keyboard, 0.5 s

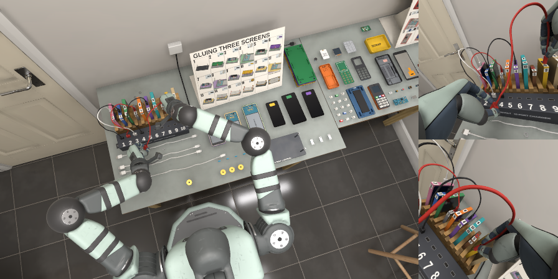R -150 1042 411, -14 99 -1, -41 -5 91, 0, tips 13 32 104, 14 46 105, 5 37 58, -8 35 51. L -234 1085 262, 27 85 45, 81 5 -58, 4, tips 12 -27 105, 13 -51 105, 5 -37 52, -8 -36 47. Base. Camera 1253, 2 96 26, 100 -2 0

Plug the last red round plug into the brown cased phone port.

R> a22 w46 i1 q2 l4 L> d16 f40 w33 i3 q5 l4 x4
